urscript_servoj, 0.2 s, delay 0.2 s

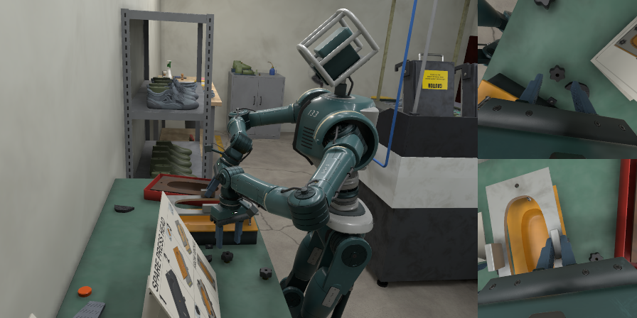R joints 77 14 -92 108 -134 87 89, 450 31 137, 50 8 -86, 12 -99 -2, 14. L joints 57 61 -74 120 -110 86 2, 372 248 72, 1 -1 -100, 83 56 0, 54. Torso joints 479. Base. Camera 379 1345 697, -2 -95 -31, -100 0 6
servoj([1.3475, 0.2495, -1.6046, 1.8888, -2.3373, 1.5147, 1.5456]) # right
rq_move(223) # right
servoj([0.9915, 1.0618, -1.2902, 2.0922, -1.9247, 1.4970, 0.0264]) # left
rq_move(129) # left
set_torso([0.479])
set_base([0.000, 0.000, 0.0000])

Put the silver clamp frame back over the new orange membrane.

servoj([1.3238, 0.2543, -1.6185, 1.8847, -2.3662, 1.4866, 1.5512]) # right
rq_move(255) # right
servoj([0.9391, 1.0500, -1.2298, 2.0961, -1.9471, 1.5287, 0.9163]) # left
set_base([0.000, 0.000, -0.0001])
